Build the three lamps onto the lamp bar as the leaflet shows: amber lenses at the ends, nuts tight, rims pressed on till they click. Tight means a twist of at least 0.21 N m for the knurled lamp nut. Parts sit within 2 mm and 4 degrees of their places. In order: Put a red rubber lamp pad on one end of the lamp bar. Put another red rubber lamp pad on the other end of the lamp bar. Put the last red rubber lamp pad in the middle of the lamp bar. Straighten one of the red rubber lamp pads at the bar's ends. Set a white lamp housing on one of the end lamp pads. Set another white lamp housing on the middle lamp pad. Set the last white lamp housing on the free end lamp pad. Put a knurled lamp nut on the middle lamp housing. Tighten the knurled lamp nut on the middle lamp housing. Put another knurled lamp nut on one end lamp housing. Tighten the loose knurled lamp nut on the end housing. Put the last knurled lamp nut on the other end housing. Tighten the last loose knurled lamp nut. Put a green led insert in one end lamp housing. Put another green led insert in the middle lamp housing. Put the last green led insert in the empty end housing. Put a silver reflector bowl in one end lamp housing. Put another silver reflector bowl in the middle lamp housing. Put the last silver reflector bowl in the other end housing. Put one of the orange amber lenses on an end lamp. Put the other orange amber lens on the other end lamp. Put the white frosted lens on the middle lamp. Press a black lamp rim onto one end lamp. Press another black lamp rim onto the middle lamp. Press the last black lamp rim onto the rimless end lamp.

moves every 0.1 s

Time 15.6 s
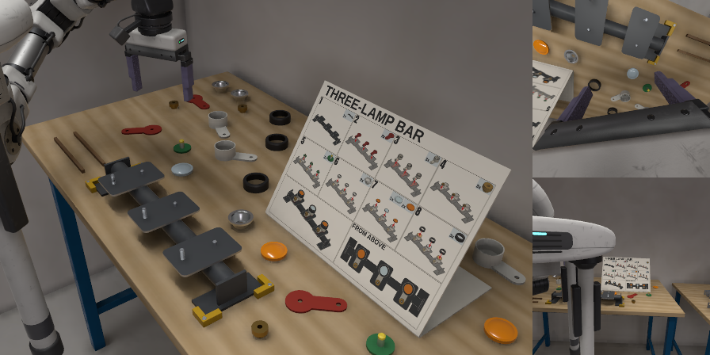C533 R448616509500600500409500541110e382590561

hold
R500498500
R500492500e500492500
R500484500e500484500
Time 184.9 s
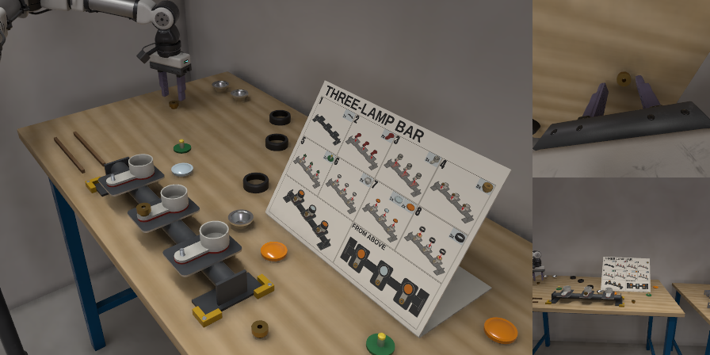C533 R432668619500600500416500554050e344593617

R498509503500517499500
R499514503500515499500
R499516502500509500500
R500514500
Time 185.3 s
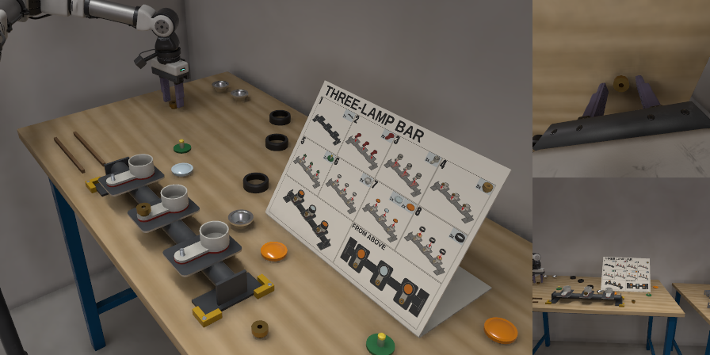C533 R432674620500600500427500568050e343596617

R500508500
R500503500
hold
R500500500500500500460
R500500500500500500460
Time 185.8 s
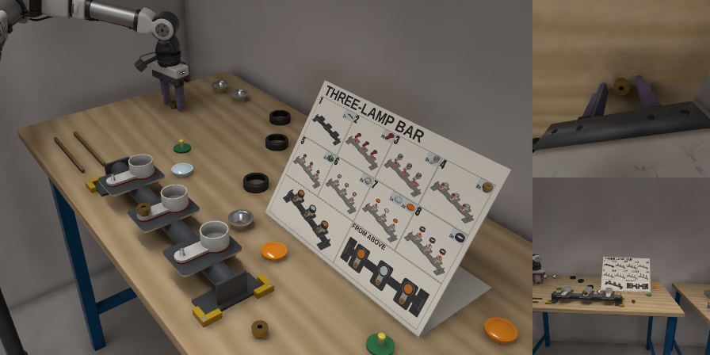C533 R432675620500600500427500568050e343597617

R500500500500500500460
hold
R500500500500500500460
R500500500500500500467
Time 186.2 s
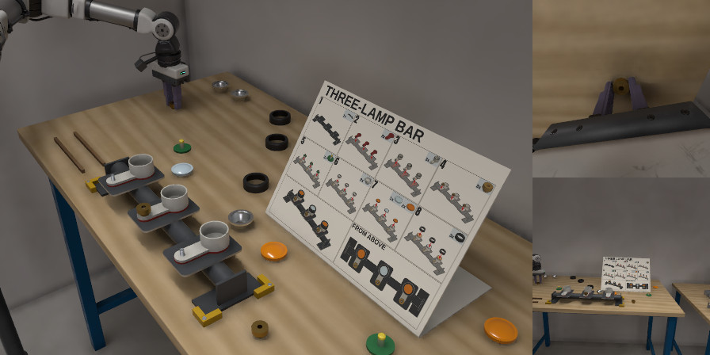C533 R432675620500600500427500568027e343597617

hold
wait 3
R500489500
R500479500
R500476500
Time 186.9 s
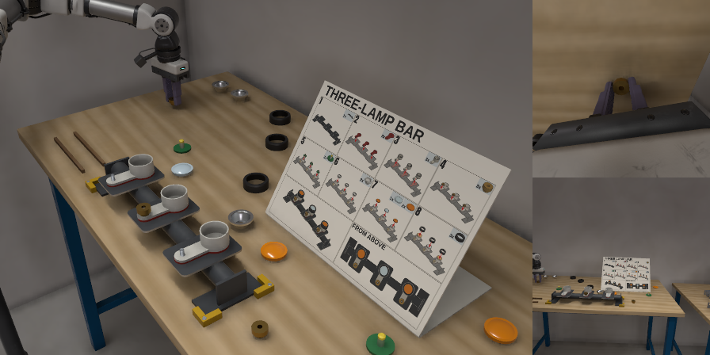C533 R432671620500600500427500568026e343594617

R500479500
R500487500
hold
hold
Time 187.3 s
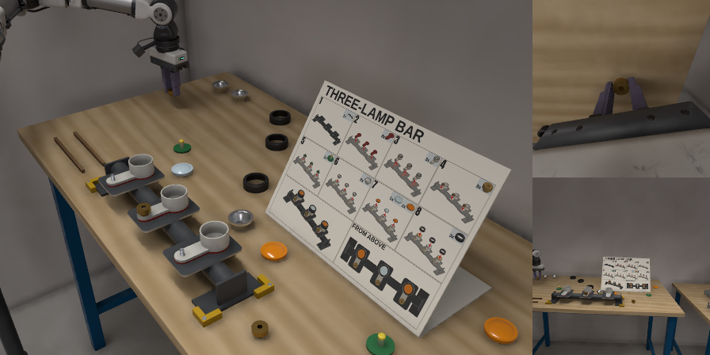C533 R432665620500600500427500568026e342591617

hold
R497497500500495500500
R493495500500490500500
R491494499500486500500
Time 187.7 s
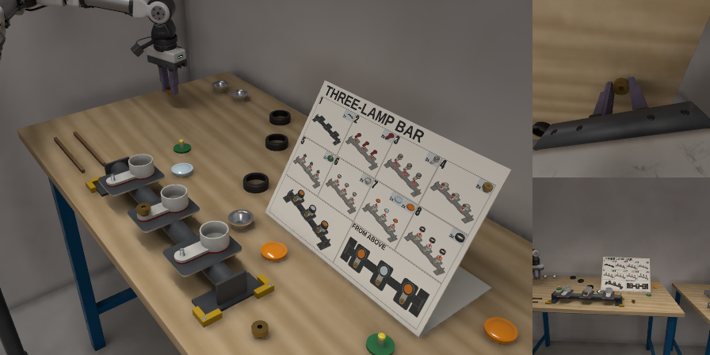C533 R430664620500600500420500560026e341590617

R491494499500484500500
R492494500500484500500
R492494500500485500500
R492494499500487500500
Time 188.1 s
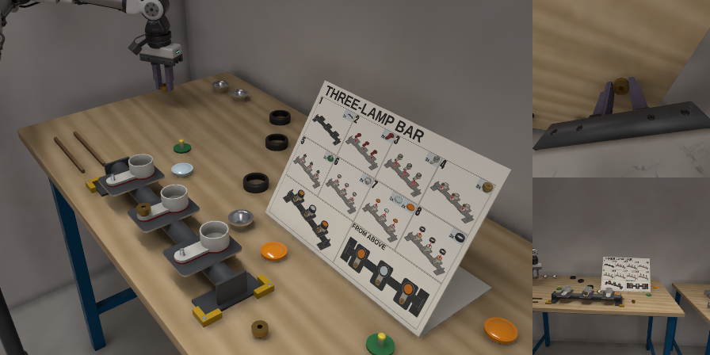C533 R426661619500600500408500540026e337588616

R492495499500489500500
R496497500499493501500
hold
R500500500500500500500
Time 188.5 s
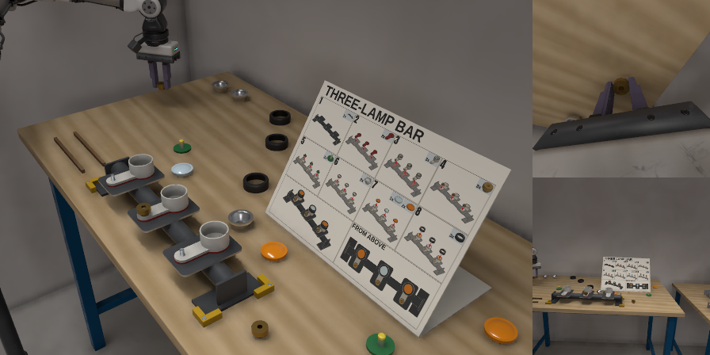C533 R425660619500600500405500532026e336587616

hold
hold
hold
B499498500
B498495500
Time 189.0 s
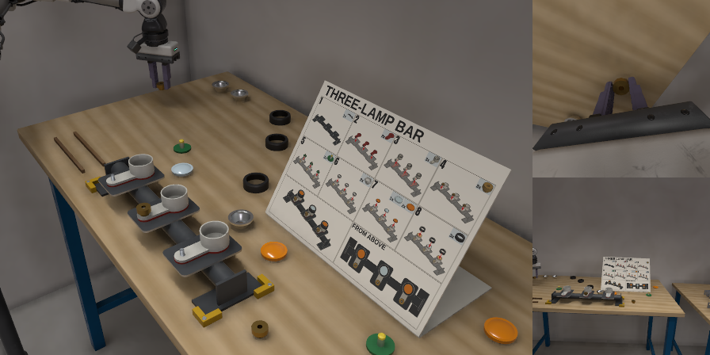C533 R425660619500600500405500533026e335587615

B497491500
B496487500
B494483500
B492479500
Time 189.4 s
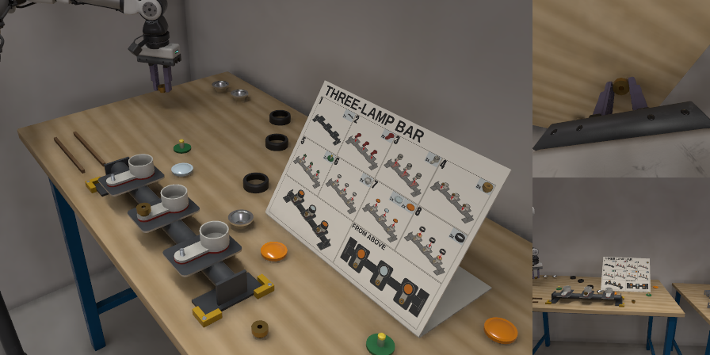C533 R426660614500600500405500533026e337587610

B491476500
B490473500
B490471500
B489468500
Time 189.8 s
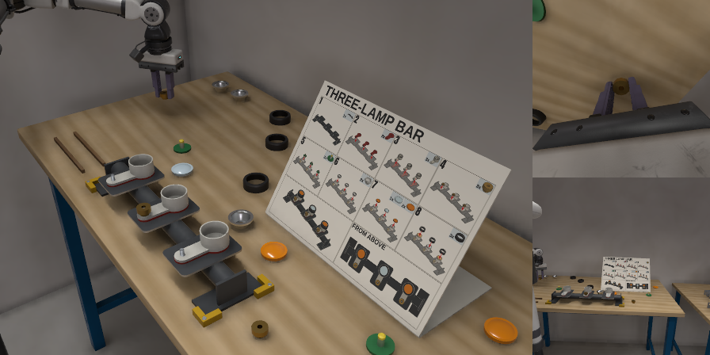C533 R430660602500600500405500533026e341587598

B487465500
B486463500
B486461499
B485459499
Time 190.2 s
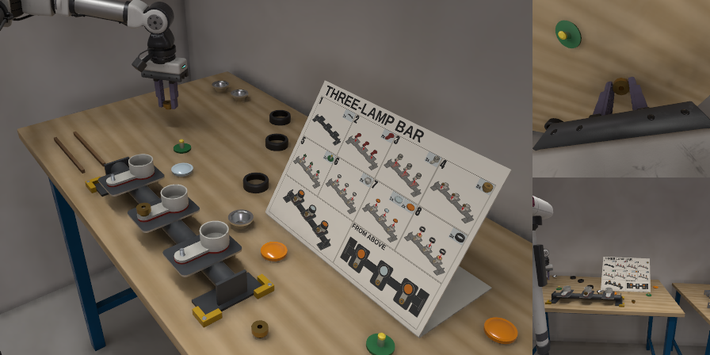C533 R435660586500600500405500533026e346587582

B485458500
B485457500
B484456500
B484455500
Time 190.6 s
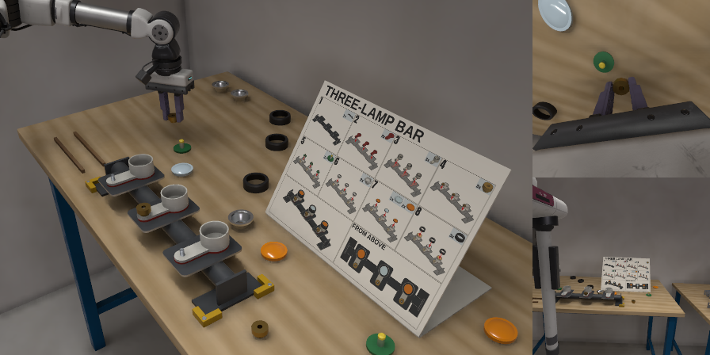C533 R441660566500600500405500533026e352587563

B484455500
B484456500
B484457500
B484457500
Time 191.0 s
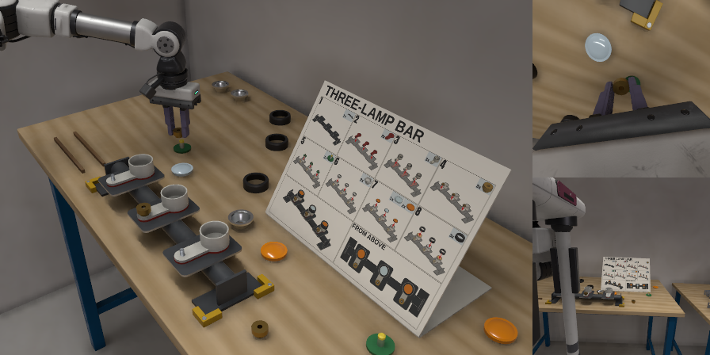C533 R447660547500600500405500533026e358587543

B485458500
B486460500
B486462500
B487464500
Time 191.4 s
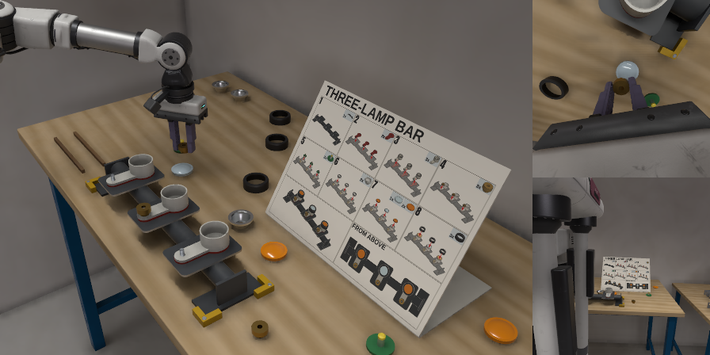C533 R453660529500600500405500533026e363587525

B488467499
B489469499
B490472500
B491475500
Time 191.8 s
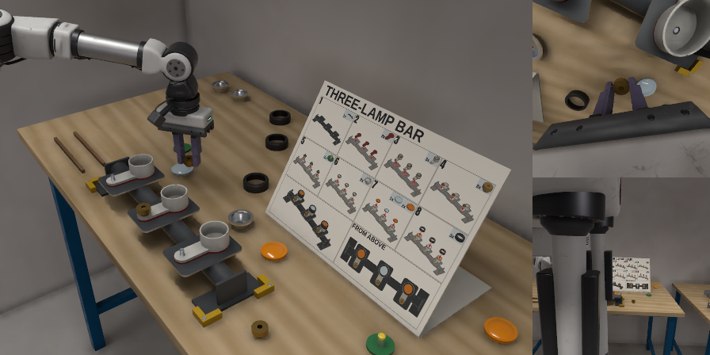C533 R458660513500600500406500533026e369587509

B492478500
B493482500
B495485500
B496489500
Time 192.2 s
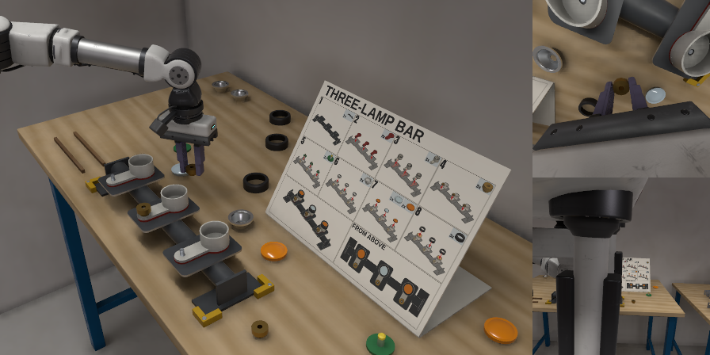C533 R460660506500600500406500533026e371587503

B497493500
B499497500
hold
hold
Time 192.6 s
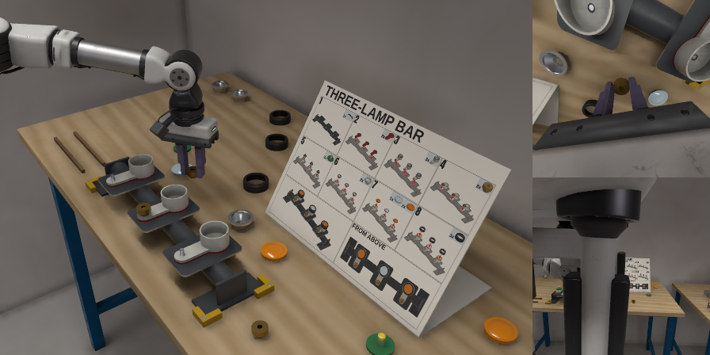C533 R460660504500600500406500533026e371587501

hold
hold
R495496499500494500500
R490493499500487500500
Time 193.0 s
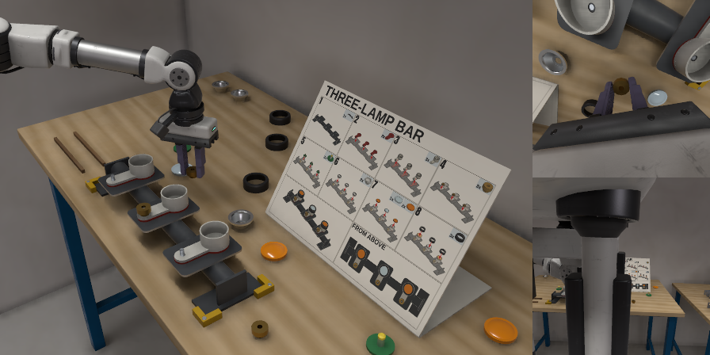C533 R460660504500600500404500530026e370587501

R485490498500480500500
R481489497500475500500
R479488497499470500500
R478487498499466501500
